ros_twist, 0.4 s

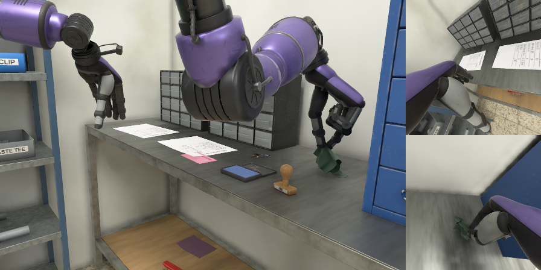R 632 -780 979, 0 13 -99, 3 -99 -13, 0, tips 27 71 216, 29 96 218, 12 79 110, -17 75 98, -39 74 89. L 765 -24 1009, 0 0 -100, -100 0 0, 168, tips 26 19 216, 37 -182 218, 7 -183 219, -22 -184 213, -49 -181 180. Camera -349 -502 1207, 97 11 -22, 11 -99 1

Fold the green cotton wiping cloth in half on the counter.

right_twist: {linear: {x: 0.001, y: 0.059, z: 0.074}, angular: {x: 0.19, y: 0.01, z: -0.01}}
right_gripper: {position: 0.000}
right_thumb: {thumb_x: 0.000, thumb_y: 0.000, thumb_z: 0.000}
right_index: {index_x: 0.000, index_y: 0.000, index_z: 0.000}
right_middle: {middle_x: 0.000, middle_y: 0.000, middle_z: 0.000}
right_ring: {ring_x: 0.000, ring_y: 0.000, ring_z: 0.000}
right_little: {little_x: 0.000, little_y: 0.000, little_z: 0.000}
left_twist: {linear: {x: 0.000, y: 0.000, z: 0.000}, angular: {x: 0.00, y: 0.00, z: 0.00}}
left_gripper: {position: 0.168}
left_thumb: {thumb_x: 0.000, thumb_y: 0.000, thumb_z: 0.000}
left_index: {index_x: 0.000, index_y: 0.000, index_z: 0.000}
left_middle: {middle_x: 0.000, middle_y: 0.000, middle_z: 0.000}
left_ring: {ring_x: 0.000, ring_y: 0.000, ring_z: 0.000}
left_little: {little_x: 0.000, little_y: 0.000, little_z: 0.000}
